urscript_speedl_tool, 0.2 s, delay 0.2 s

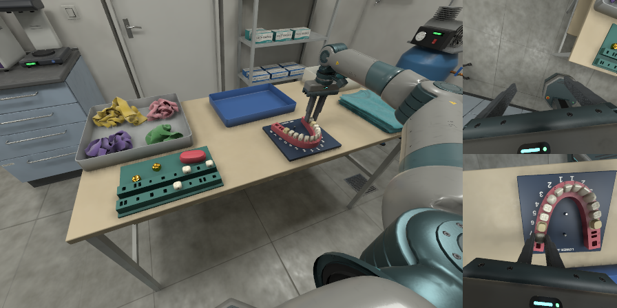R 354 461 708, 0 100 0, -99 0 -16, 25. L -552 255 65, 0 100 -1, 68 0 73, 128. Base. Head -28 44. Camera 520, 0 69 72, 100 0 0

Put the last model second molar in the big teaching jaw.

speedl(in_tool([0.000, 0.001, -0.004, 0.00, 0.00, 0.00]), a=5) # right
rq_move(176) # right
speedl(in_tool([0.000, 0.000, 0.000, 0.00, 0.00, 0.00]), a=5) # left
rq_move(0) # left
set_base([0.000, 0.000, 0.00])
set_head([0.00, 0.00])
